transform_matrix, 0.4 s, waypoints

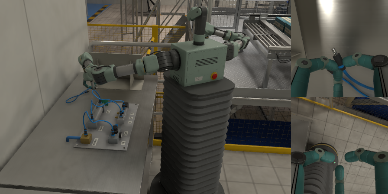R 421 -331 191, 12 -12 -98, -69 -72 0, 22, tips 0 -19 132, 17 10 133, -16 10 133. L 518 512 48, 10 -16 -98, -99 2 -11, 8, tips 0 15 131, 4 -8 130, -8 -8 130. Base. Camera -1269 923 912, 81 -37 -46, -41 -91 0
right matrix: 0.710 -0.693 0.125 0.421 -0.682 -0.721 -0.120 -0.331 0.173 0.000 -0.985 0.191; gripper: 0.022; thumb: 0.000 -0.019 0.132; index: 0.017 0.010 0.133; middle: -0.016 0.010 0.133
left matrix: -0.040 -0.994 0.102 0.518 -0.987 0.024 -0.161 0.512 0.158 -0.107 -0.982 0.048; gripper: 0.008; thumb: 0.000 0.015 0.131; index: 0.004 -0.008 0.130; middle: -0.008 -0.008 0.130
base: 0.000 0.000 0.000

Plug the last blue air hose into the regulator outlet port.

right matrix: 0.711 -0.693 0.124 0.414 -0.682 -0.721 -0.120 -0.332 0.172 0.001 -0.985 0.195; gripper: 0.023; thumb: 0.000 -0.020 0.133; index: 0.017 0.009 0.133
left matrix: -0.689 -0.717 0.106 0.505 -0.725 0.686 -0.062 0.481 -0.028 -0.120 -0.992 0.076; gripper: 0.000; thumb: 0.000 -0.002 0.120; index: -0.011 0.006 0.114; middle: 0.008 0.005 0.114
